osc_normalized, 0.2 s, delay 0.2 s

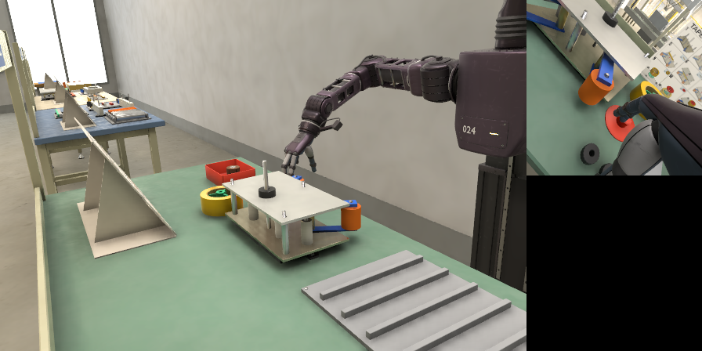R 356 -392 71, -2 1 -100, 98 17 -2, 81, tips 13 -11 103, 20 89 104, 5 90 105, -8 33 55, -18 33 50. Base. Camera 968 614 445, -42 -86 -30, -89 46 -7

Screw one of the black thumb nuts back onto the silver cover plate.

[-0.002, 0.000, -0.004, 0.000, 0.000, 0.000, -1.00, 0.000, 0.000, 0.000, 0.000, 0.000, 0.000, 0.000, 0.000, 0.000, 0.000, 0.000, 0.000, 0.000, 0.000, 0.000, 0.000, 0.000, 0.000]
